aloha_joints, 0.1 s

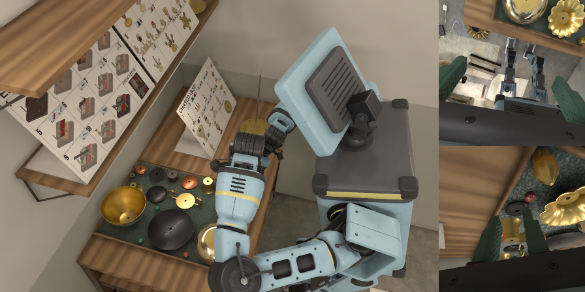R joints 73 58 -86 135 -144 65 53, 383 -167 96, 44 27 -86, -53 85 0, 28. L joints 119 40 -66 122 117 -111 89, 327 164 410, 0 0 -100, 0 -100 0, 110. Torso joints 482. Base. Camera 235 755 1274, 18 -65 -74, -97 -26 -1
[2.072, 0.703, -1.156, 2.129, 2.042, -1.934, 1.552, 1.00, 1.266, 1.004, -1.505, 2.356, -2.511, 1.133, 0.917, 0.25, 0.482, 0.000, 0.000, 0.000]

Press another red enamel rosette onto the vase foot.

[2.072, 0.703, -1.156, 2.129, 2.042, -1.934, 1.552, 1.00, 1.261, 0.942, -1.522, 2.287, -2.498, 1.071, 0.819, 0.25, 0.482, 0.000, 0.000, 0.000]
